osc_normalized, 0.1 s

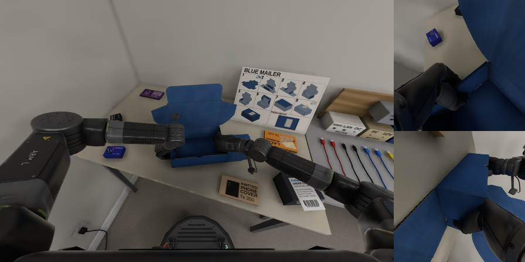R 494 -118 840, 81 10 -57, -13 99 -2, 0, tips 16 37 125, 26 49 125, 4 50 124, -13 48 122, -27 48 109. L 447 132 824, 21 -24 -95, -10 -97 22, 14, tips 17 -19 124, 24 -50 126, 3 -47 126, -13 -47 121, -27 -49 109. Base. Head 0 49. Camera 78 0 1410, 65 0 -76, 0 -100 0

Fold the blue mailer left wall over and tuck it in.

[0.000, 0.000, 0.000, 0.000, 0.000, 0.000, 1.00, 0.000, 0.000, 0.000, 0.000, 0.000, 0.000, 0.000, 0.000, 0.000, 0.000, 0.000, 0.000, 0.000, 0.000, 0.000, 0.010, 0.001, -0.001, 0.007, -0.074, 0.000, 1.00, 0.000, 0.000, 0.000, 0.000, 0.000, 0.000, 0.000, 0.000, 0.000, 0.000, 0.000, 0.000, 0.000, 0.000, 0.000, 0.000, 0.000, 0.000, 0.000, 0.000]
